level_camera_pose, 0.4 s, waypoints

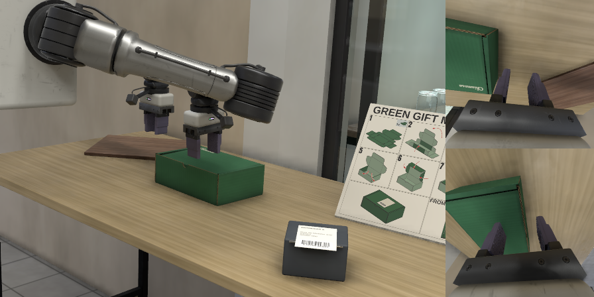R -29 400 1621, 3 100 5, -71 6 -70, 58. L -172 397 1839, 0 100 0, -69 0 73, 35. Base. Camera 532, 1 24 97, 100 -4 0
R493600655503600505429506430058 L457599710500600500431500573035 B500500500

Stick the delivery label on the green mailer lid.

R500599632513595528437530428058 L457599709500600500431500573035
